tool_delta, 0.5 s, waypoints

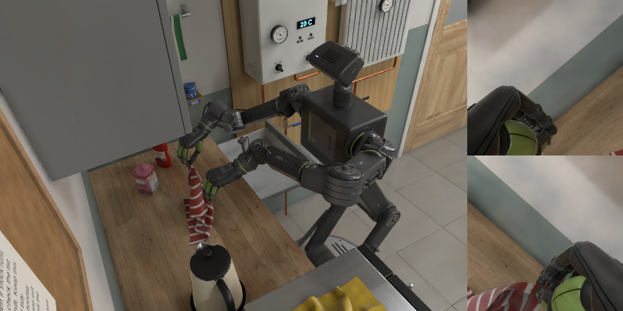R -244 856 1046, -25 95 -19, -77 -31 -55, 0, tips 17 46 121, 20 59 125, 4 56 123, -12 53 122, -28 55 109. L -153 842 854, -39 91 -13, 87 41 28, 0, tips 15 -50 120, 23 -53 126, 4 -50 124, -13 -51 122, -28 -52 109. Base. Camera 2002, -6 62 78, 100 9 0

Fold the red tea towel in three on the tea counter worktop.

R500500500500500500500t501515493i500487495m499498499l501501500 L499500500500500500500t503486493i497514494m501504498r500500500l500500500 B500500500
